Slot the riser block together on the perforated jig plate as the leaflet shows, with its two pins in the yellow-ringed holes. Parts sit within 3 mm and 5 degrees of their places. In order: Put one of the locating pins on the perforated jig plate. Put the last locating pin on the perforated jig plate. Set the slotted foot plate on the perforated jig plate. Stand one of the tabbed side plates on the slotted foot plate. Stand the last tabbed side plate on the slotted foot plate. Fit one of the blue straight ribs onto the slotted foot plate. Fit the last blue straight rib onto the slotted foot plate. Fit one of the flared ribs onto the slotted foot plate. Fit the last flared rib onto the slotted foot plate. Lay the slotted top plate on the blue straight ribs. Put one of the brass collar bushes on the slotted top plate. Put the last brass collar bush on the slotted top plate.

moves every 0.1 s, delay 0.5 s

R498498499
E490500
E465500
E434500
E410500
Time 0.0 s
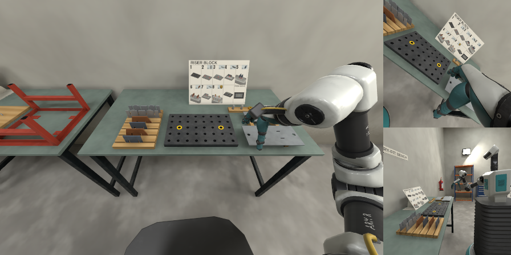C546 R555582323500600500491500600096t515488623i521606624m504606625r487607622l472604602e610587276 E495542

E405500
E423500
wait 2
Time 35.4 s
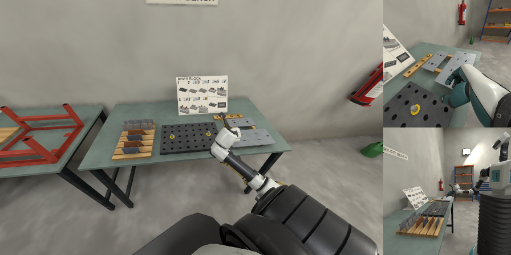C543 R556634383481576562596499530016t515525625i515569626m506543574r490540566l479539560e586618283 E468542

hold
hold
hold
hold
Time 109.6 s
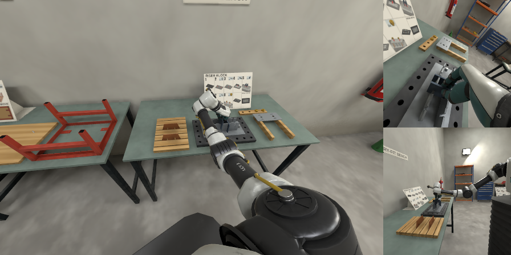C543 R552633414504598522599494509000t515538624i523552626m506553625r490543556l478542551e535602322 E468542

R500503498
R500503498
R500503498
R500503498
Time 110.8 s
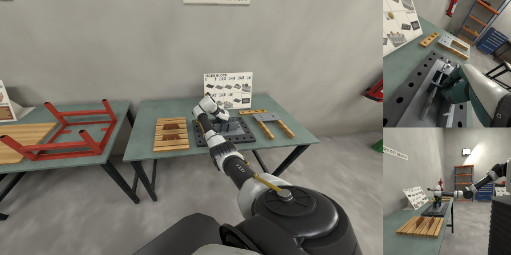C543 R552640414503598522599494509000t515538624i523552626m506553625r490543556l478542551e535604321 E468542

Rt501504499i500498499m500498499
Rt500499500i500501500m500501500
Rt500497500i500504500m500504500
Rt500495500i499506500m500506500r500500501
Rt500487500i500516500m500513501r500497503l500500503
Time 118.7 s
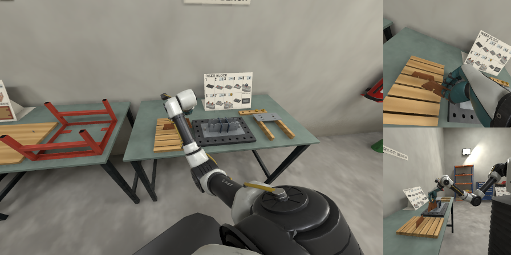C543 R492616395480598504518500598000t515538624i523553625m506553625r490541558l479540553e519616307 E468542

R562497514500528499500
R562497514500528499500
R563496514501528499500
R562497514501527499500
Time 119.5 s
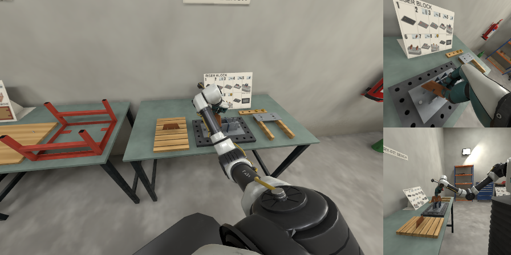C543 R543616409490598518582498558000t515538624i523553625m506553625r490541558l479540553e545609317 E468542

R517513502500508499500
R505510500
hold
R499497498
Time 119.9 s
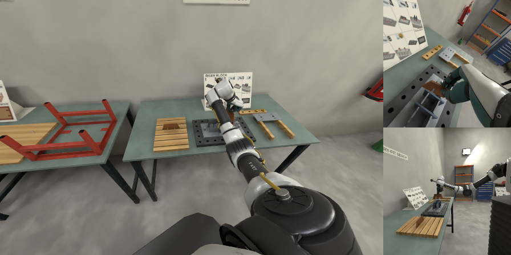C543 R568616415498598521597497524000t515538624i523553625m506553625r490541558l479540553e551600323 E468542

hold
hold
hold
hold
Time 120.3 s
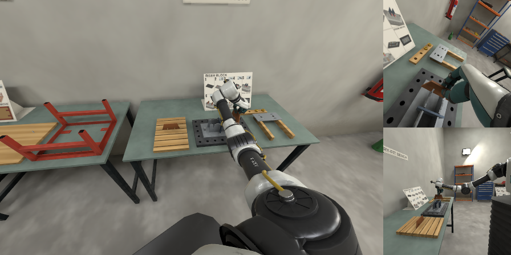C543 R577621417502598520599496511000t515538624i523553625m506553625r490541558l479540553e550596326 E468542

R499499499500499501500
R499501499500497502500
R500503498
R501503498
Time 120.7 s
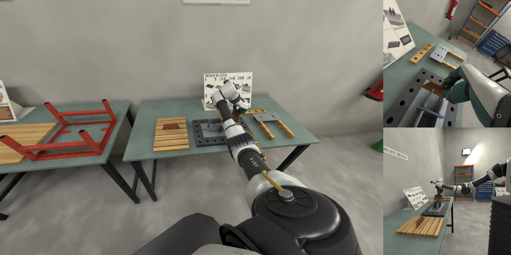C543 R577622417502598521599496511000t515538624i523553625m506553625r490541558l479540553e551596326 E468542

R500503498
R499503498
R499503498
R500503498
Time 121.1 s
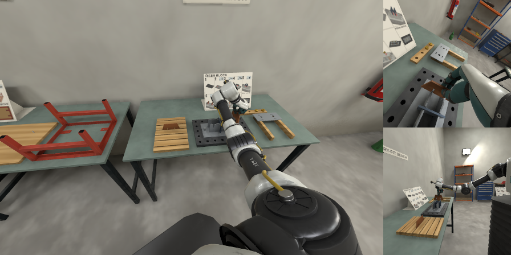C543 R577622418500598521599497513000t515538624i523553625m506553625r490541558l479540553e551596325 E468542

R500502498
R499503498
R499503498
R500503498
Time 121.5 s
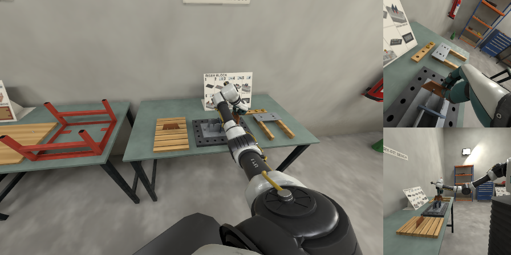C543 R577625418499598521599498514000t515538624i523553625m506553625r490541558l479540553e552597325 E468542

R500502498
R500502498
R500503498
R500503498
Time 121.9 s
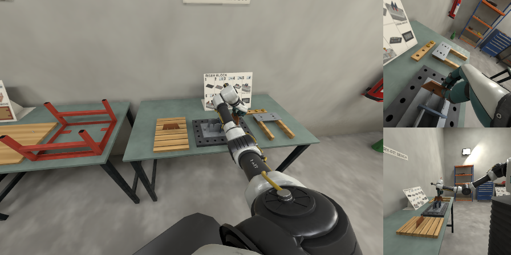C543 R577627418499598520599498514000t515538624i523553625m506553625r490541558l479540553e551598324 E468542

R499503498
R499502498
R500503498
R500503498
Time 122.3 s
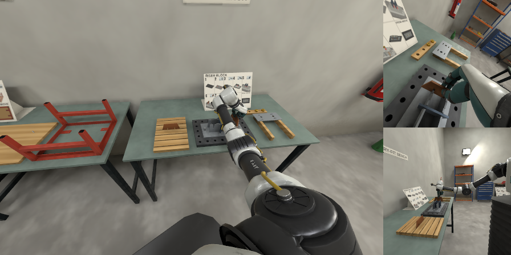C543 R577629418499598521599498514000t515538624i523553625m506553625r490541558l479540553e551599324 E468542

R500503498
R499503498
R499503498
R499503498
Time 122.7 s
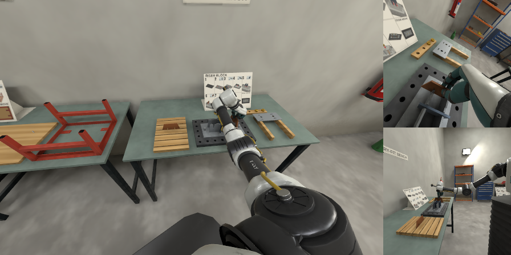C543 R577632418499598520599498514000t515538624i523553625m506553625r490541558l479540553e551599324 E468542

R500502498
R500503498
R500503498
R500503498
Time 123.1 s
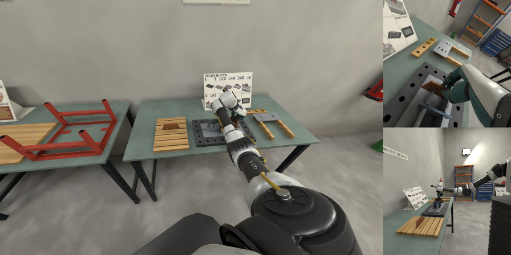C543 R577634418499598520599498513000t515538624i523553625m506553625r490541558l479540553e551600323 E468542

R500502498
R499503498
R499503498
R500503498
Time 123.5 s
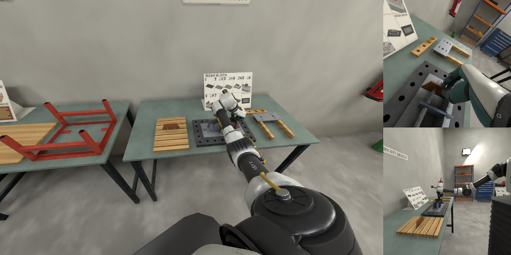C543 R577637418499598521599498514000t515538624i523553625m506553625r490541558l479540553e551600323 E468542

hold
hold
R500499499t503515494i498492496m500493496
Rt501507498i499497499m500497499
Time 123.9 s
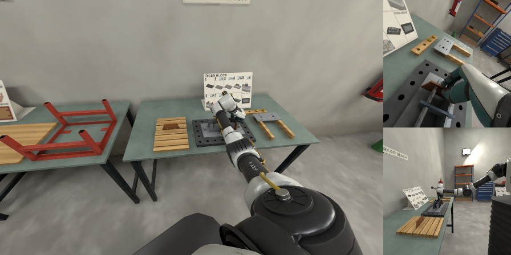C543 R577639418499598520599498514000t515538624i523553625m506553625r490541558l479540553e550601323 E468542

Rt500499500i500501500m500501500
Rt500497500i500503500m500503500
Rt500496500i500505500m500505500
Rt500489500i500513500m500513500r500500502l500500502
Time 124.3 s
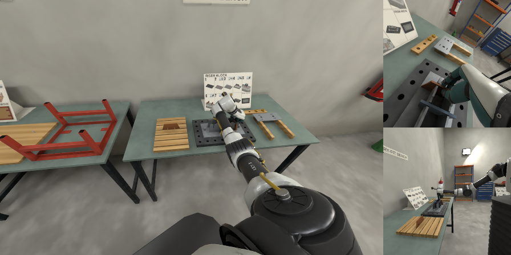C543 R577641418499598521599498514000t515538624i523553625m506553625r490541558l479540553e550601323 E468542

Rr500498503l500498503
Rt500494500i501507500r500498503
Rt500499500r500499503l501499503
hold
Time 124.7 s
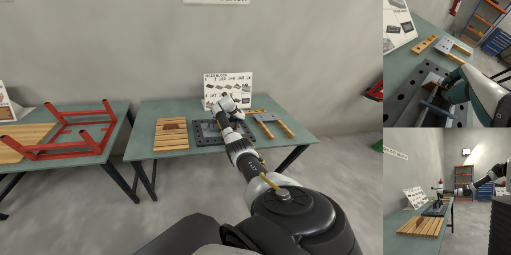C543 R577641418499598521599498514005t515535624i523555625m506555625r490541558l479540553e550601323 E468542

Rr500500502
R500494498r500500502l500501501
R499489498
R497478498500499500500r500501501l500501501
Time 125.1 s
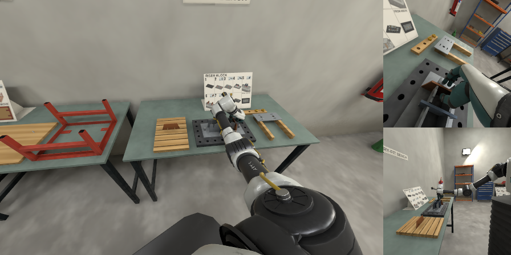C543 R577641418499598521599498514026t515526624i524567625m506567625r490539562l479538557e550601323 E468542

R492467498500497500500r500501501l500500501
R474468498500489500500r500501501
R451481497500480500500
R435493497499474500500
R430497497499471500500
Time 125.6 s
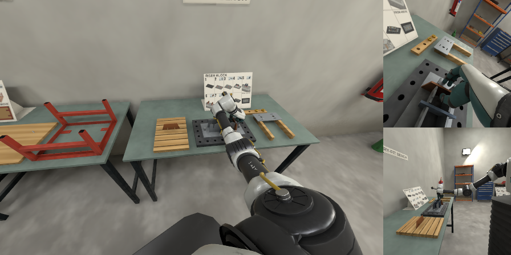C543 R577639418499598521599498514026t515526624i524567625m506567625r490539565l479539558e550601323 E468542

R430498498500471501500
R431499497500471501500
R431498497500471501500
R430498498500471501500
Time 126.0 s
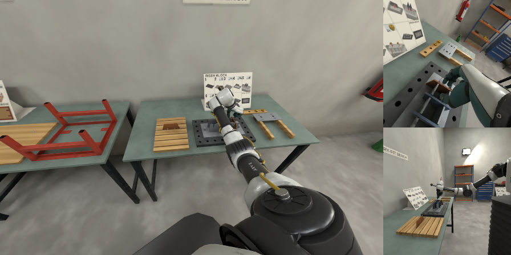C543 R567629418497598520596498527026t515526624i524567625m506567625r490540566l478539559e549603322 E468542

R430497498500471501500
R430498498500471501500
R430498498500471501500
R429498498500471501500
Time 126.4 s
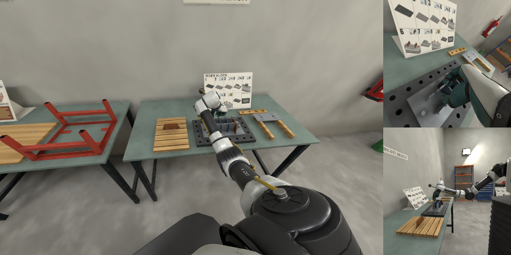C543 R539629417489598517578498563026t515526624i524567625m506567625r490540566l478539559e540609318 E468542

R431498498500472501500
R432500497500472501500
R440508498500475501500
R451518498500480500500
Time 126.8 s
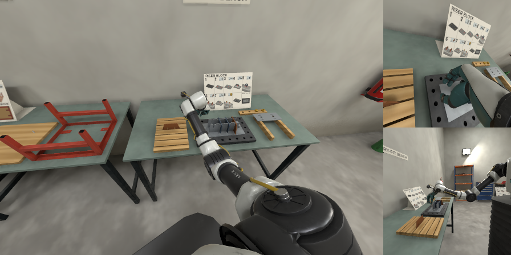C543 R511629416483598510547499588026t515526624i524567625m506567625r490540566l478539559e528610316 E468542

R470525498500488500500
R485525498500494501500
R497517498
hold
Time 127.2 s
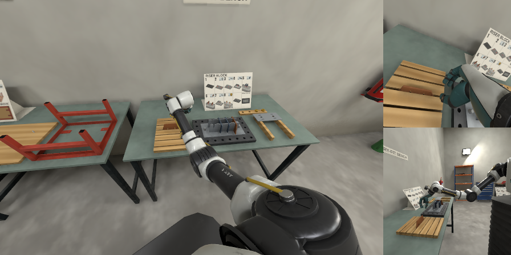C543 R483629415480598502509500600026t515526624i524567625m506567625r490540566l478539559e514605316 E468542

R501499499
hold
hold
R500505499t500505500i500496500m500496500
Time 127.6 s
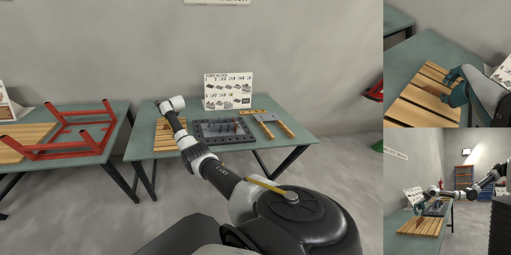C543 R468638415480598498488500599026t515526624i524567625m506567625r490540566l478539559e508601316 E468542

R500512499
R500515498t500505500i500496500m500496500
R500512498t500504500i500495500m500496500
R500507498t500504500m500496500
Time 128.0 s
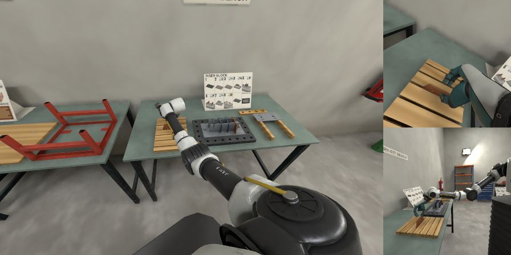C543 R468640415479598498488500599026t515526624i524567625m506567625r490540566l478539559e508601316 E468542

Rt500504500i500495500m500496500
Rt500504500i500495500m500496500
Rt500504500i500495500m500496500
Rt500504500i500495500m500496500
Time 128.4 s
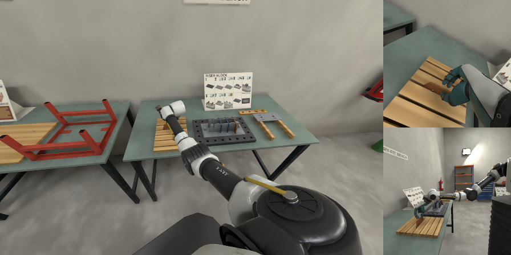C543 R468645415479598498488500599016t515532624i524562625m506563625r490540566l478539559e508601316 E468542

Ri500495500m501496500
Rt500499500i499500500m501496501
Rt500503499i499497499m501500500
R500498499500500499500t501511497i498494498m499498498r500500499l500500499
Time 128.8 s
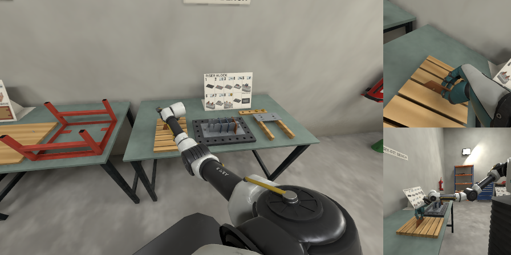C543 R468646415479598498488500599006t515536624i524556625m506558625r490540566l478539559e509602316 E468542

Rt502519494i498491497m499495496r500500497l501500497
Rt502522491i497489495m499491495
Ri497488495r500500497l501501497
R500498498r500500497
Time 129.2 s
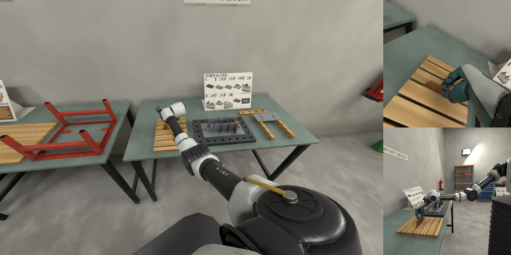C543 R468646415479598498488500599003t515536625i524554626m507554626r490540566l478539559e509602316 E468542

Rt503520492l501500498
Ri498489496
hold
hold
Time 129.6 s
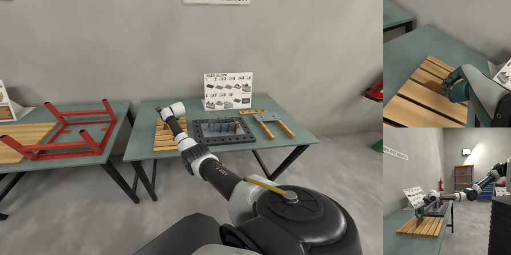C543 R469646415480598498488500599000t515539624i524554626m507554625r490540563l479539557e508601316 E468542

hold
hold
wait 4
R499488499
R499477499
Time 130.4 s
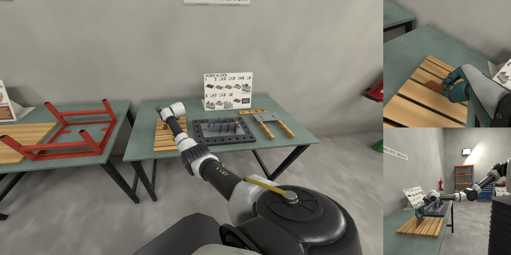C543 R469646415480598498488500599000t516539624i525553626m507554625r490540561l479539554e508602316 E468542

R499459499
R501448498500501500500
R505438499500503500500
R512440498500507500500
R524456498500515500500
R536476497500522500500
R543491496500527499500
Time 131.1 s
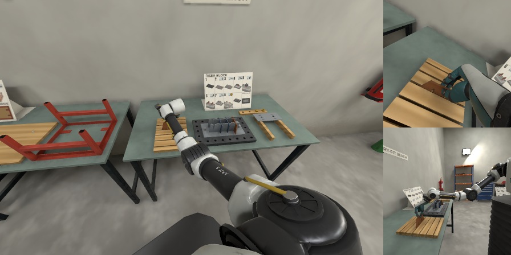C543 R468640415480598497488500599000t516539624i525553626m507554625r490540561l479539554e508601316 E468542

R544495496501528499500
R544498496501529499500
R544498497501529499500
R544497497500529499500
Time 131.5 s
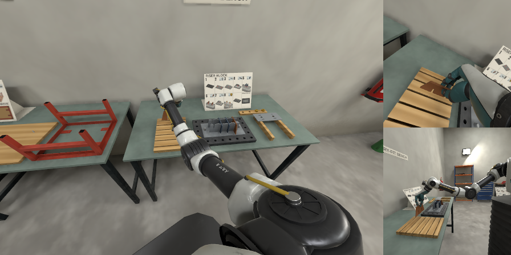C543 R473618415480598500499500600000t515539624i525553626m507554625r490540561l479539554e508598318 E468542

R544497497500528499500
R544498496500528499500
R544498496501528499500
R543497497501528499500
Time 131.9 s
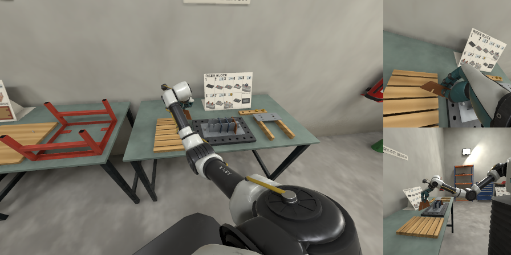C543 R491616414482598508536499593000t515539624i525553626m507554625r490540561l479539554e513603317 E468542

R543497497500528499500
R542497497500527499500
R541497497500527499500
R536499497501523499500
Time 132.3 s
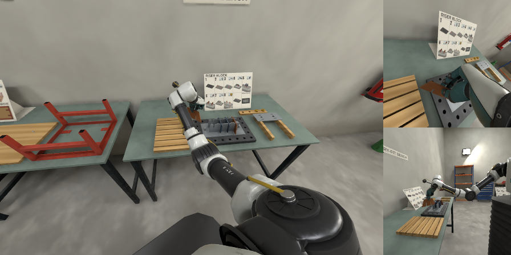C543 R509616414487598515570498572000t515539624i525553626m507554625r490540561l479539554e518604318 E468542

R529501497501519499500
R519508497500513499500
R510511498500508500500
R504509498
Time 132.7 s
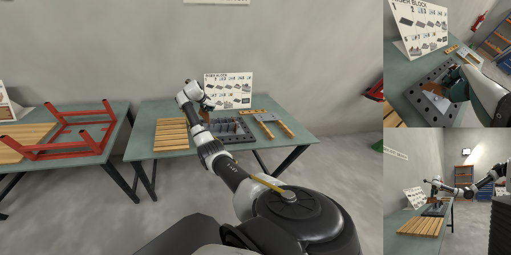C543 R526616413494598519592497540000t515539624i525553626m507554625r490540561l479539554e523602321 E468542

hold
hold
hold
R499498498500501500500
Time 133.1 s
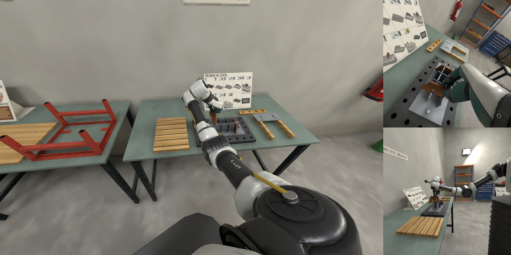C543 R539618413501598521599496513000t515539624i525553626m507554625r490540561l479539554e527599324 E468542

R499500497500504500500
R499502497500505501500
R500503497
R500503498
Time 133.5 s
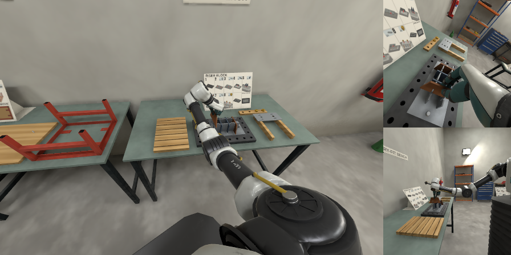C543 R540621413501598521599497511000t515539624i525553626m507554625r490540561l479539554e527599324 E468542

R500503498
R500503498
R499503498
R499503498
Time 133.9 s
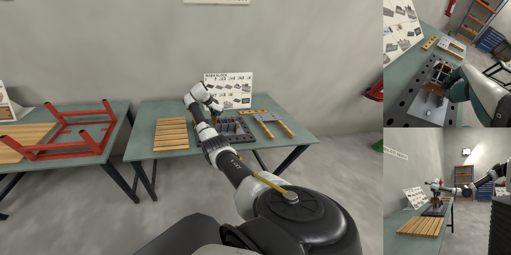C543 R540623413502598520600497507000t515539624i525553626m507554625r490540561l479539554e527598324 E468542

R499503498
R500503498
R500503498
R500503498
